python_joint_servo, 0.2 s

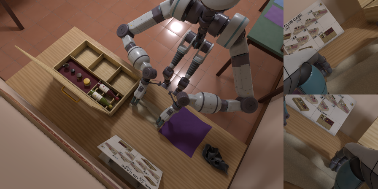R joints 64 40 -62 118 16 -81 66, 671 -92 845, 10 -1 -100, 99 -1 10, 61, tips 21 18 153, 30 100 155, 6 100 154. L joints 68 49 -66 117 21 -68 63, 691 149 846, 13 -1 -99, -99 9 -13, 69, tips 21 -14 153, 30 -102 155, 6 -104 154. Torso joints 480. Base. Camera 1156 166 2197, -36 -18 -91, -59 80 8
right.servo_j([1.113, 0.707, -1.084, 2.059, 0.277, -1.418, 1.154])
right.gripper.move(0.061)
right.move_thumb(0.021, 0.018, 0.153)
right.move_index(0.030, 0.100, 0.155)
right.move_middle(0.006, 0.100, 0.154)
left.servo_j([1.187, 0.861, -1.153, 2.038, 0.372, -1.189, 1.099])
left.gripper.move(0.069)
left.move_thumb(0.021, -0.014, 0.153)
left.move_index(0.030, -0.102, 0.155)
left.move_middle(0.006, -0.104, 0.154)
torso.move(0.480)
base.move(0.000, 0.000, 0.000)

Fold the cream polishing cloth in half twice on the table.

right.servo_j([1.107, 0.707, -1.086, 2.065, 0.269, -1.422, 1.158])
right.gripper.move(0.055)
right.move_thumb(0.021, 0.021, 0.153)
right.move_index(0.030, 0.095, 0.155)
right.move_middle(0.006, 0.096, 0.154)
left.servo_j([1.180, 0.864, -1.153, 2.045, 0.362, -1.190, 1.105])
left.gripper.move(0.061)
left.move_thumb(0.021, -0.018, 0.153)
left.move_index(0.030, -0.097, 0.155)
left.move_middle(0.006, -0.099, 0.154)
